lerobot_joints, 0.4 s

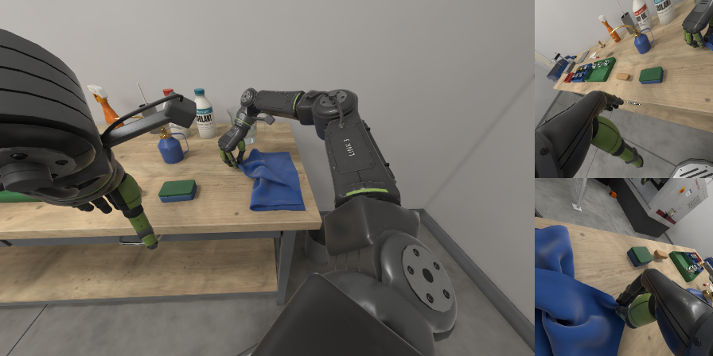R joints -64 129 49 57 152 -82 -92, 525 -374 28, 1 1 -100, 7 100 1, 0, tips 14 33 123, 21 47 125, 4 48 126, -12 47 121, -27 49 109. L joints 128 10 -87 110 -88 93 -79, 358 -56 165, 0 0 -100, -100 0 0, 96, tips 15 12 123, 21 -106 124, 4 -106 125, -13 -107 122, -28 -104 102. Torso joints 315. Head -47 39. Camera 81 -65 395, 53 -57 -63, -73 -68 0
{"right_j1.pos": -64.1, "right_j2.pos": 129.3, "right_j3.pos": 49.2, "right_j4.pos": 57.1, "right_j5.pos": 152.3, "right_j6.pos": -81.9, "right_j7.pos": -92.4, "right_grip.pos": 0, "right_thumb_x.pos": 13.9, "right_thumb_y.pos": 33.5, "right_thumb_z.pos": 123.5, "right_index_x.pos": 21.1, "right_index_y.pos": 47.1, "right_index_z.pos": 124.6, "right_middle_x.pos": 4.2, "right_middle_y.pos": 47.8, "right_middle_z.pos": 125.9, "right_ring_x.pos": -12.2, "right_ring_y.pos": 46.8, "right_ring_z.pos": 121.2, "right_little_x.pos": -27.3, "right_little_y.pos": 48.9, "right_little_z.pos": 109.1, "left_j1.pos": 128.2, "left_j2.pos": 9.6, "left_j3.pos": -86.6, "left_j4.pos": 110.1, "left_j5.pos": -87.7, "left_j6.pos": 93.0, "left_j7.pos": -79.4, "left_grip.pos": 100, "left_thumb_x.pos": 15.0, "left_thumb_y.pos": 12.0, "left_thumb_z.pos": 123.1, "left_index_x.pos": 21.1, "left_index_y.pos": -105.6, "left_index_z.pos": 124.2, "left_middle_x.pos": 3.9, "left_middle_y.pos": -106.2, "left_middle_z.pos": 125.3, "left_ring_x.pos": -12.6, "left_ring_y.pos": -106.9, "left_ring_z.pos": 121.5, "left_little_x.pos": -28.2, "left_little_y.pos": -104.4, "left_little_z.pos": 102.2, "t1.pos": 314.7, "pan.pos": -47.1, "tilt.pos": 38.8}

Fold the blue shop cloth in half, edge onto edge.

{"right_j1.pos": -56.2, "right_j2.pos": 120.6, "right_j3.pos": 48.8, "right_j4.pos": 58.9, "right_j5.pos": 151.7, "right_j6.pos": -82.1, "right_j7.pos": -85.3, "right_grip.pos": 0, "right_thumb_x.pos": 21.0, "right_thumb_y.pos": 76.3, "right_thumb_z.pos": 99.5, "right_index_x.pos": 17.9, "right_index_y.pos": 23.5, "right_index_z.pos": 111.4, "right_middle_x.pos": 5.2, "right_middle_y.pos": 34.5, "right_middle_z.pos": 118.0, "right_ring_x.pos": -12.2, "right_ring_y.pos": 47.1, "right_ring_z.pos": 121.6, "right_little_x.pos": -27.1, "right_little_y.pos": 49.2, "right_little_z.pos": 109.1, "left_j1.pos": 128.2, "left_j2.pos": 9.8, "left_j3.pos": -86.6, "left_j4.pos": 110.2, "left_j5.pos": -87.7, "left_j6.pos": 93.0, "left_j7.pos": -79.4, "left_grip.pos": 100, "left_thumb_x.pos": 15.0, "left_thumb_y.pos": 12.0, "left_thumb_z.pos": 123.1, "left_index_x.pos": 21.1, "left_index_y.pos": -105.6, "left_index_z.pos": 124.2, "left_middle_x.pos": 4.0, "left_middle_y.pos": -106.2, "left_middle_z.pos": 125.3, "left_ring_x.pos": -12.6, "left_ring_y.pos": -106.9, "left_ring_z.pos": 121.5, "left_little_x.pos": -28.2, "left_little_y.pos": -104.4, "left_little_z.pos": 102.2, "t1.pos": 314.8, "pan.pos": -47.1, "tilt.pos": 38.8}
